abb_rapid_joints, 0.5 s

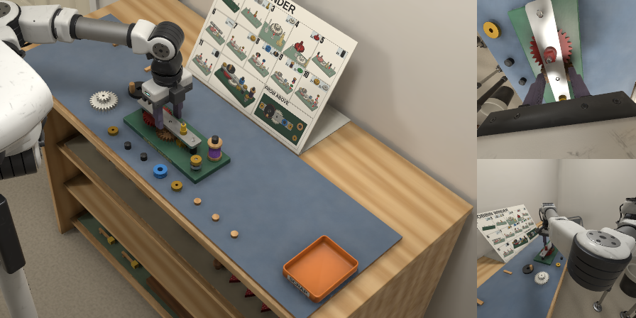R joints -63 93 85 123 85 93 33, 643 8 69, 0 0 -100, 100 -6 0, 44. Torso joints 592. Base. Camera -184 -929 1235, 53 45 -72, 69 -72 5
MoveAbsJ [-62.8,92.7,85.0,123.1,85.0,92.6,32.7], vmax, fine, tool0;
g_MoveTo 43.8;
Set_torso [591.8];
Set_base [0.0,0.0,0.0];

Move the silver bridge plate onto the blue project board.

MoveAbsJ [-62.8,92.5,85.5,123.3,85.5,92.2,32.6], vmax, fine, tool0;
g_MoveTo 37.8;
